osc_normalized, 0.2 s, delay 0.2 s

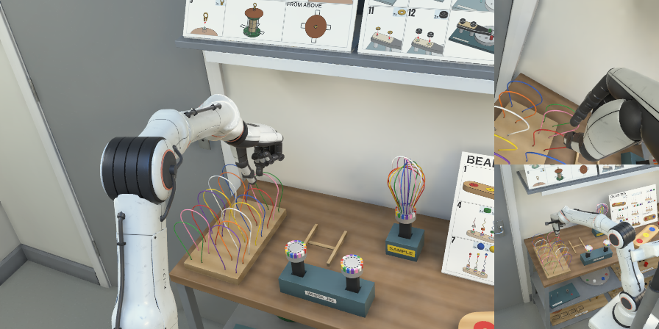R 742 -64 183, 1 1 -100, 91 -42 1, 2, tips 21 49 177, 22 83 178, 9 62 106, -14 57 94, -30 55 85. Base. Camera -477 -362 1098, 79 21 -57, 15 -98 -14

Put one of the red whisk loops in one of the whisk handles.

[0.006, 0.008, -0.080, 0.000, 0.000, 0.000, 0.97, 0.000, 0.000, 0.000, 0.000, 0.000, 0.000, 0.000, 0.000, 0.000, 0.000, 0.000, 0.000, 0.000, 0.000, 0.000, 0.000, 0.000, 0.000]
